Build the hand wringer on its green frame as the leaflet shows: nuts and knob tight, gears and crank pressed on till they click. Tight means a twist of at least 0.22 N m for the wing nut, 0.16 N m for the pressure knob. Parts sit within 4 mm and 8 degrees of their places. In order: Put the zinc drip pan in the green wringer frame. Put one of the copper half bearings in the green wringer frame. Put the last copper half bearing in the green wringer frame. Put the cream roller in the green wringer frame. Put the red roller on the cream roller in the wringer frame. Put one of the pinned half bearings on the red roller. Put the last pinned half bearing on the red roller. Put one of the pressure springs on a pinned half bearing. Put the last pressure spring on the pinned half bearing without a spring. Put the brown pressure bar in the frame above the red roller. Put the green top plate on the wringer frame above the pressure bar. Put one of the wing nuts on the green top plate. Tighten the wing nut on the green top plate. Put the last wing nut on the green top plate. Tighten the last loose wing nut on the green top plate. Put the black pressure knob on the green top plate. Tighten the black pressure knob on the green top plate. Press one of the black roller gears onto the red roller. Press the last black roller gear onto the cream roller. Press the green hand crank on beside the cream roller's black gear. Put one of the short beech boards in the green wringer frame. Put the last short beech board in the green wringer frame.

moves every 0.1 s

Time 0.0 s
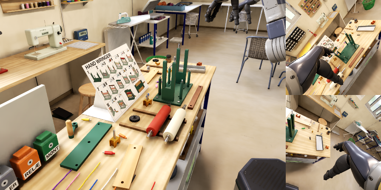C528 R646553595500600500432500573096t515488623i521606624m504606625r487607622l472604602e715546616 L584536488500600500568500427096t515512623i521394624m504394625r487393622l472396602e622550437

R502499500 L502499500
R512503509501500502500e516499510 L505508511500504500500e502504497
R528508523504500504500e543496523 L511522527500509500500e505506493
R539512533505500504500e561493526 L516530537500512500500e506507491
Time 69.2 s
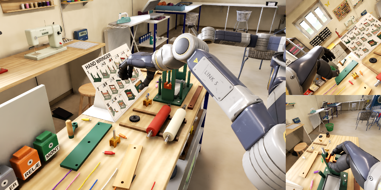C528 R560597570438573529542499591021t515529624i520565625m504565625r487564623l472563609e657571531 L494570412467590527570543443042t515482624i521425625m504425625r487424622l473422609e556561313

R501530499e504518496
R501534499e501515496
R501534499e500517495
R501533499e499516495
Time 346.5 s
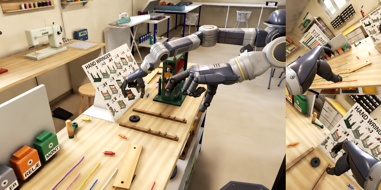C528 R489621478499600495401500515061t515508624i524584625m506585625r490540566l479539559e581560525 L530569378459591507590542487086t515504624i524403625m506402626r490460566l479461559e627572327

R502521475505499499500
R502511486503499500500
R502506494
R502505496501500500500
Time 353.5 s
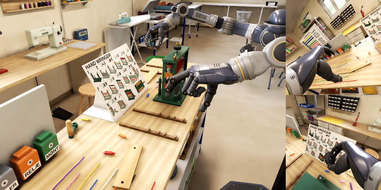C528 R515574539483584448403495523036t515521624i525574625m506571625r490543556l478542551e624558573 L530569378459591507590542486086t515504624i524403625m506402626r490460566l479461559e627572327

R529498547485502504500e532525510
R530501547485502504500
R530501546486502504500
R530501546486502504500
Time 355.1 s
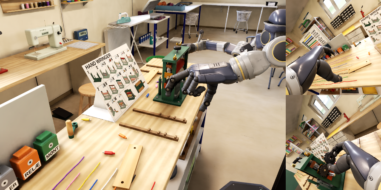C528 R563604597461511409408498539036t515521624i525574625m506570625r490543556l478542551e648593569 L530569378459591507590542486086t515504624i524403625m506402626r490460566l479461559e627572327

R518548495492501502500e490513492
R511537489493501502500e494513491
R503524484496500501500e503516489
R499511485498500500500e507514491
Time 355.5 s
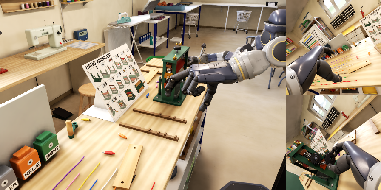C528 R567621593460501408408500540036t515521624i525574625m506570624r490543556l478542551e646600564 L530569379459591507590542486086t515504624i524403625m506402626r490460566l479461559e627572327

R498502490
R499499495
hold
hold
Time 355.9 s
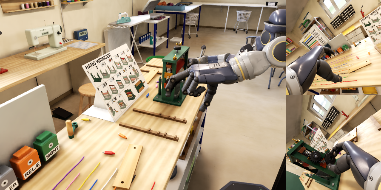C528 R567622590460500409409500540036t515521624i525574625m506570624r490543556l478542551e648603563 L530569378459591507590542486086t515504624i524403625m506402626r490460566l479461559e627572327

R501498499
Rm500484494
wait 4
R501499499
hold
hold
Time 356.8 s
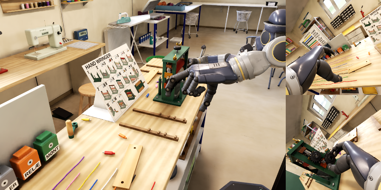C528 R567622590460500409409500540036t515521624i525574625m506571625r490543556l478542551e649603563 L530569378459591507590542486086t515504624i524403625m506402626r490460566l479461559e627572327

R500500493499501503500
R499501488499501505500
R499500489499501504500
R499499491
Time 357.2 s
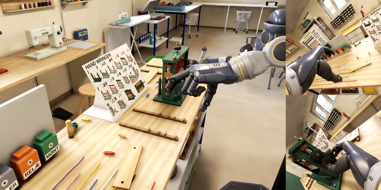C528 R566622586458497409409496542036t515521624i525574625m506571625r490543556l478542551e650607559 L530569378459591507590542486086t515504624i524403625m506402626r490460566l479461559e627572327

R499499492
R498499494
R499499496500500501500t505540484i496475492
hold
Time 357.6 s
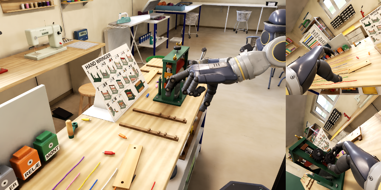C528 R565622584458497409409496542036t515521624i525574625m506571625r490543556l478542551e651609558 L530569378459591507590542486086t515504624i524403625m506402626r490460566l479461559e627572327

hold
hold
R498499493
R495499486
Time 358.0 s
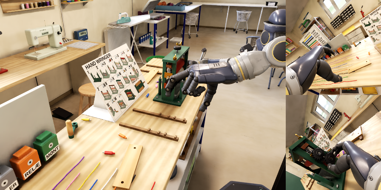C528 R564622582458496409409496542036t515521624i525574625m506571625r490543556l478542551e652610557 L530569378459591507590542486086t515504624i524403625m506402626r490460566l479461559e627572327

R495499485
R496499487
R497499490
R498499492
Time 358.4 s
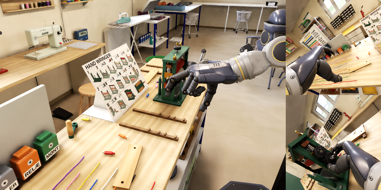C528 R562622578458496409409496542036t515521624i525574625m506571624r490543556l478542551e654613553 L530569379459591507590542486086t515504624i524403625m506402626r490460566l479461559e627572327

R498499493
R499499494
R501499498
R502499502
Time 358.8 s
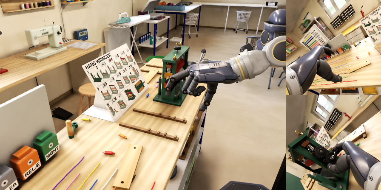C528 R562622578458496409409496542036t515521624i525574625m506571625r490543556l478542551e654613553 L530569379459591507590542486086t515504624i524403625m506402626r490460566l479461559e627572327

R502499502
hold
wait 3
Li499499500m500502500
Lt500502500i497497500m499516497
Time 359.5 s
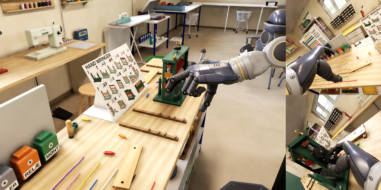C528 R562622578459497409409496542036t515521624i525574625m506571625r490543556l478542551e653613554 L530569378459591507590542486086t515504624i524403625m506403626r490460566l479461559e627572327

Lt500505500i495494500m498540482
Lt500507499i493494499m499546464
Lt500506499i494495499m501534454
hold
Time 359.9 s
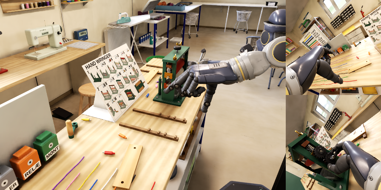C528 R562622578459497409409496542036t515521624i525574625m506571625r490543556l478542551e653613554 L530569378459591507590542486072t515511623i517395624m505452590r490460566l479461559e627572327

hold
hold
hold
R501499500t502521495i498487497m501492498
R501500499t500499500i500499500m500499500
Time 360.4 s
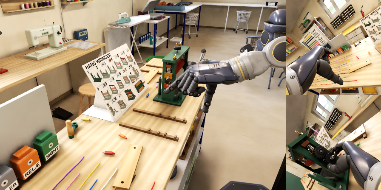C528 R562622578458497409409496542036t515521624i525575625m506571625r490543556l478542551e653613554 L530569378459591507590542486071t515512623i515396624m506456575r490460566l479461559e627572327

Rt500499500i500501500m500502500
R502500501t500498500i500502500m500503500
R507499511t500497500i500503500m500504500e497491510
R512497522501500500500t500491500i499507500m500508500r500499502l500499501e495484517
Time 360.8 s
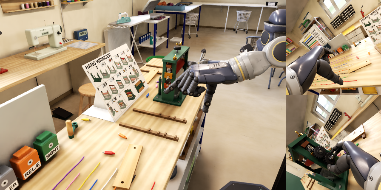C528 R563622580458496409409496542043t515518624i525578626m506574625r490543556l478542551e653611555 L530569378459591507590542486071t515512623i515396624m506456575r490460566l479461559e627572327

R515488522505500500500t500489500i499510500m500510500r500497503l501497503
R516477515508500500500t500492500i499506500r500499505l500499504
R517465501512501499500t500497500i500501500m501505500r500499503l500499503
R515456489515502498500i500499500r500500502l500501504
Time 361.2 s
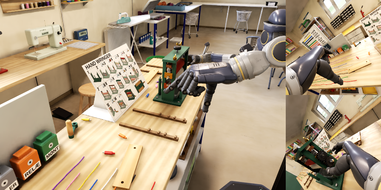C528 R570613586458508410409491542061t515508624i524586626m506584625r490541560l478540555e658608559 L530569379459591507590542486071t515512623i515396624m506456575r490460566l479461559e627572327

R514452484516502498500r500501504l501499504e532500495
R514450483517502499500r500501504l501499504e529494499
R515449483517502499500
R515449483517501499500r500499501e513493502
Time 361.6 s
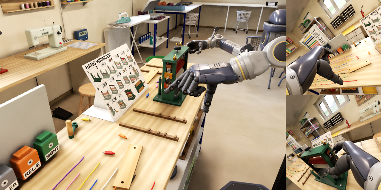C528 R576592580455532416411483542062t515508624i524585626m507585625r490542564l479539559e671606557 L530569378459591507590542486071t515512623i515396624m506456575r490460566l479461559e627572327

R514450483517501498500r500499501e501496503
R513452483518502498500e493496506
R510458483518502499500r500499501e489495508
R505465484517501499500e491491511
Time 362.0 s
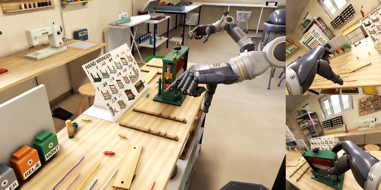C528 R581573573454555430411474538062t515508624i524585626m507585625r490541565l479539559e670604560 L530569378459591507590542486071t515512623i515396624m506456575r490460566l479461559e627572327

R500473485517501499500e496486512
R495481485517501498500
R491488486517502498500
R488494487518502499500
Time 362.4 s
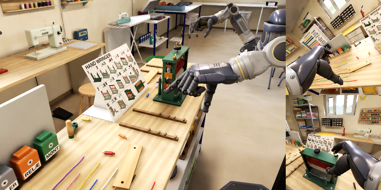C528 R579564567454572448411468533062t515508624i524585626m507585625r490540566l479539559e668598565 L530569378459591507590542486071t515512623i515396624m506456575r490460566l479461559e627572327

R485498486518502499500
R483501486517502498500
R481504487517502498500
R480505488518502499500e492490507
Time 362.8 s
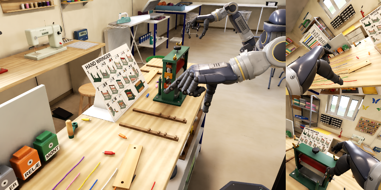C528 R571565562455585471411462526062t515508624i524585626m507585625r490540566l479539559e665593568 L530569378459591507590542486071t515512623i515396624m506456575r490460566l479461559e627572327

R481506488518502499500e492489507
R481507487517502498500e489489508
R480507487517502498500e486489508
R480507488517502499500e484489507
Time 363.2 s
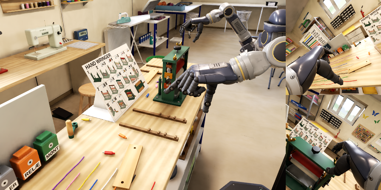C528 R562569558458590497411459517062t515508624i524585626m507585625r490540566l479539559e660588572 L530569378459591507590542486071t515512623i515396624m506456575r490460566l479461559e627572327

R488504492512501500500
R497501496
hold
R502499501500500500500
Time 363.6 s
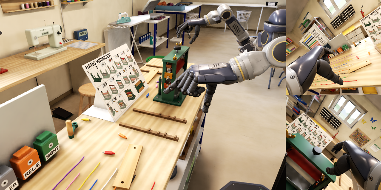C528 R558570556458590507411457514062t515508624i524585626m507585625r490540566l479539559e658586573 L530569378459591507590542486071t515512623i515396624m506456575r490460566l479461559e627572327

hold
hold
B502504494
B507511483
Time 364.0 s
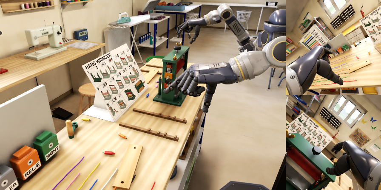C528 R559570556458590507411457514062t515508624i524585626m507585625r490540566l479539559e658586572 L529569379459591507590542486071t515512623i515396624m506456575r490460566l479461559e626572327

B512521469
B517529456
B522536445
B526541437
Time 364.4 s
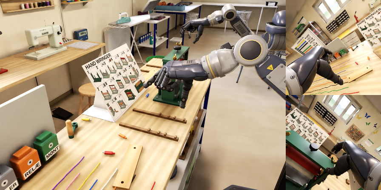C528 R564570558459590512413457525062t515508624i524585626m507585625r490540566l479539559e664586562 L512569386460591512587542475071t515512623i515396624m506456575r490460566l479461559e601572322

B528544431
B530546428
B529545429
B527543433
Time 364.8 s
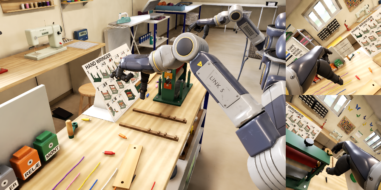C528 R573570560463590521421457544062t515508624i524585626m507585625r490540566l479539559e672586542 L485569403464591521580542456071t515512623i515396624m506456575r490460566l479461559e559572322

B525539440
B521533449
B516526460
B510518472
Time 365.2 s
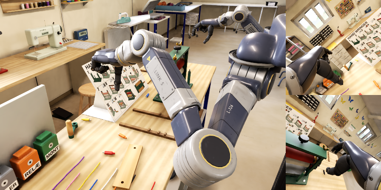C528 R580570560467591527429457556062t515508624i524585626m507585625r490540566l479539559e675586526 L468569420468591526572542444071t515512623i515396624m506456575r490460566l479461559e528572328

B505508486
hold
hold
hold
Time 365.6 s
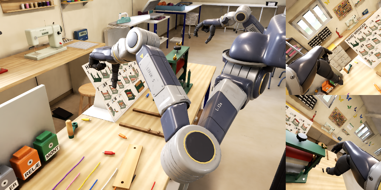C528 R582570561467590527430457558062t515508624i524585626m507585625r490540566l479539559e676586524 L467568423468591527570542442071t515512623i515396624m506456575r490460566l479461559e523572329

hold
hold
hold
hold
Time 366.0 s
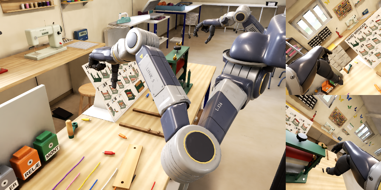C528 R582570561467590527430457558062t515508624i524585626m507585625r490540566l479539559e676586524 L466569423468591527570542442071t515512623i515396624m506456575r490460566l479461559e523572329

hold
L489513504496506500500t500495501i500506501
L475527509491513501500t500489501i500512501
L469532511490515501500t500485501i500512500
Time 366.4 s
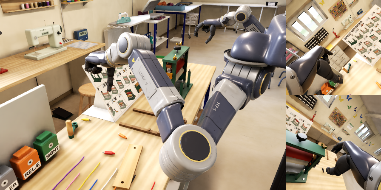C528 R582570561467590527430457558062t515508624i524585626m507585625r490540566l479539559e676586524 L461575425470592524564538433062t515507624i515403626m506456575r490460566l479461559e521574332

L470532510490515501500t500487500i500507499
L472531510490515501500t500488500i500509499e483500518
L472530510490514502500t500487500i500512500
L472530509490514502500t500487500i500512500
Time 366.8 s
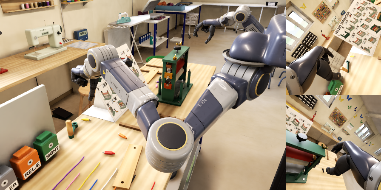C528 R582570561467590527430457558062t515508624i524585626m507585625r490540566l479539559e676586524 L447589429474595515546526415039t515490624i515417625m506456575r490460566l479461559e513575340

L472531510490515501500t500489500i500511500
L471532510489515501500t500497500i500505500m500500499
L472531510489514502500t501485497i502518497m500500497r500500498l500499499
L473529510490514502500t500498500i500502500m501500500r499500500l500500501
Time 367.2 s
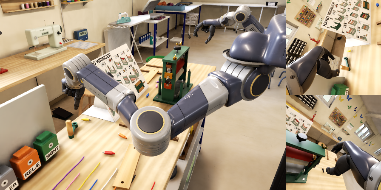C528 R582570561467590527430457558062t515508624i524585626m507585625r490540566l479539559e676586524 L434604434475597505525512404021t515479624i516429625m506456573r490460566l479461559e505575353

L476526508492513502500t501491498i501510498m501500500r500500499l500499500
L483518505494509501500t499505501i498493501m500500502r500500501l500500501
L490511503496505501500i499495501e493495517
L495506501498503501500e495495510
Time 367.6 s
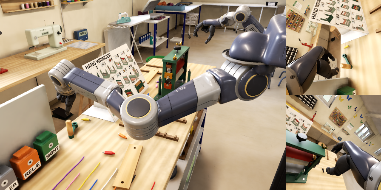C528 R582570561467590527430457558062t515508624i524585626m507585625r490540566l479539559e676586524 L426613437475597500511503401018t515477624i515430625m506456574r490460566l479461559e500574365

L496504500498502501500
L497503501
L498503501499501500500
L498504500499501500500
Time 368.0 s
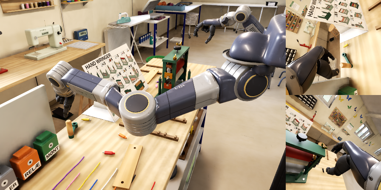C528 R582570561467590527430457558062t515508624i524585626m507585625r490540566l479539559e676586524 L424615437474597498508500400022t515479624i515428626m506456575r490460566l479461560e498573368

L499503500
hold
hold
hold
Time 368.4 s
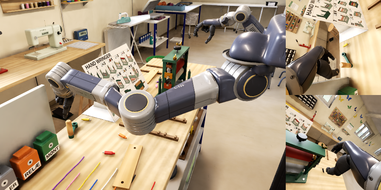C528 R582570561467590527430457558062t515508624i524585626m507585625r490540566l479539559e676586524 L424616437474597498508500400022t515479624i515428626m506456575r490460566l479461560e498573368

L501512499
L501525499500501501500
L501527499
L501522499
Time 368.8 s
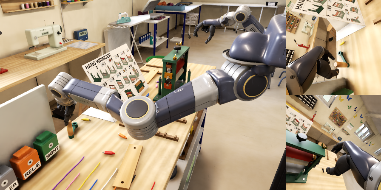C528 R582570561467590527430457558062t515508624i524585626m507585625r490540566l479539559e676586524 L424626437474596498507500400022t515479624i515428626m506456575r490460566l479461560e499578369

L501516499
L501510500
L501504500
hold
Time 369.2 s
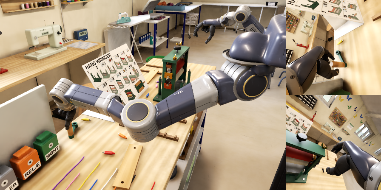C528 R582570561467590527430457558062t515508624i524585626m507585625r490540566l479539559e676586524 L424630437473596498507500400022t515479624i515428626m506456575r490460566l479461560e500581370

L501499499
hold
Lt500496500i500505500
Lt500495500
Li500506500
Lt500496500i500506500
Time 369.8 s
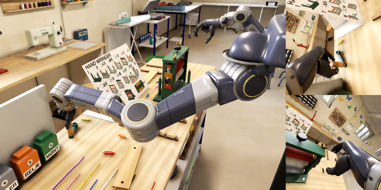C528 R582570561467590527430457558062t515508624i524585626m507585625r490540566l479539559e676586524 L424630437474596498507500400014t515474624i515433626m506456575r490460566l479461560e500581370

Lt500496500i500506500
Li500506500
Lt500499500i500502499
Lt501494498i501508497m500500499r500500499l500500499
Lt501486496i502515495m500500497r500500497l500500497
Lt502480494i503520493l501500497
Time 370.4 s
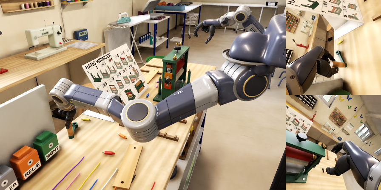C528 R582570561467590527430457558062t515508624i524585626m507585625r490540566l479539559e676586524 L423630437474596498507500400009t515472624i515438625m506456574r490460565l478461558e500581370

Lm500500497r500500497
Lm500500497r500500497l501499498
Lt501487496i502513496m500500497l501499498
Lt500492498i501508498m500500497r500500497l500500498
Lm500500497r500500497l500500498
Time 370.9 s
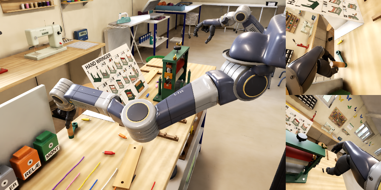C528 R582570561467590527430457558062t515508624i524585626m507585625r490540566l479539559e676586524 L423630437474596498507500400009t515471624i515438625m506456568r490460560l479460554e500581370

Lm500500497l500500498
L501498500m500500497r500499497l500499498
L501491500
L501481499m500500497l500499499
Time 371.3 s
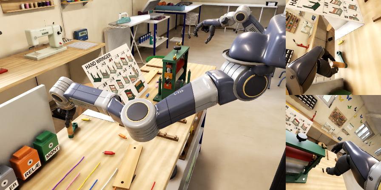C528 R582570561467590527430457558062t515508624i524585626m507585625r490540566l479539559e676586524 L423628437474596498507500400009t515471624i515438626m507456565r491459557l479459552e500580370

L501471499r499499499l500499499e496484497
L501468499e495482498
L501478499t501491498i502510497m500499499r499498499e497489500
L502492500t501489497i502512496e498496502
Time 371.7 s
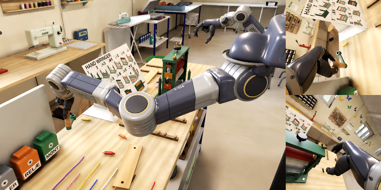C528 R582570561467590527430457558062t515508624i524585626m507585625r490540566l479539559e676586524 L423617437473596498507500400010t515471624i516438626m507455563r490457556l478458551e499574368

Lt501487496i502514495
L501499500t502484496i502516495
Lt502483495i503517494
Lt502481494i503519493
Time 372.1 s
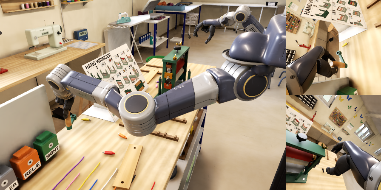C528 R582570561467590527430457558062t515508624i524585626m507585625r490540566l479539559e676586524 L423617437474596498507500400009t515471624i516438626m507455563r490457556l478458551e499574368

hold
L502498500
hold
hold
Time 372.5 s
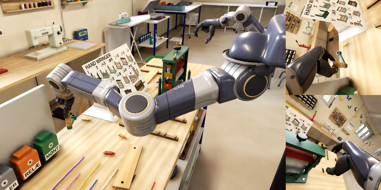C528 R582570561467590527430457558062t515508624i524585626m507585625r490540566l479539559e676586524 L424617437474596498507500400009t515470624i515438625m507455563r490457556l478458551e499574368

hold
R501497499 L501496499
R501491499e499492501 L501490499e499491502
R501484500e499483500 L501482500e499483502
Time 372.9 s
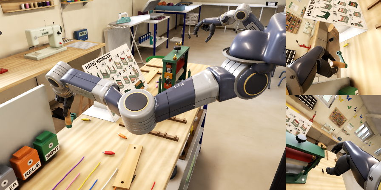C528 R582567561467590527430457558062t515508624i524585626m507585625r490540566l479539559e676585524 L423614437474596498507500400009t515470624i515438625m507455563r490457556l478458551e499573368

R501477500e499478501 L501476499e499478502
R502474499e498475503 L502473499e499477502
R501476499e499477502 L501475499e499478502
R501479499e499479501 L501478500e499479503
